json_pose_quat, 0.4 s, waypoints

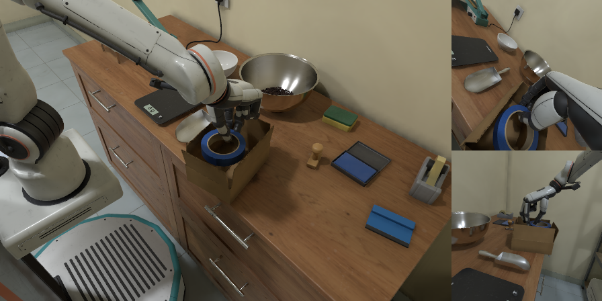R 456 -251 131, 8 -4 -100, 93 37 6, 8, tips 22 49 177, 35 78 179, 9 80 177, -14 61 80, -31 60 72. Camera 35 -706 681, 47 53 -71, 75 -67 0
{"arm": {"position": [0.456, -0.251, 0.131], "rotation": [0.046, 0.562, 0.826, 0.005], "gripper": 0.008, "thumb": [0.022, 0.049, 0.177], "index": [0.035, 0.078, 0.179], "middle": [0.009, 0.080, 0.177], "ring": [-0.014, 0.061, 0.080], "little": [-0.031, 0.060, 0.072]}}

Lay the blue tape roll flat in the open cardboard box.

{"arm": {"position": [0.455, -0.249, 0.067], "rotation": [0.048, 0.562, 0.826, 0.004], "gripper": 0.000, "thumb": [0.027, 0.080, 0.166], "index": [0.031, 0.062, 0.173], "middle": [0.008, 0.067, 0.171], "ring": [-0.015, 0.060, 0.079]}}
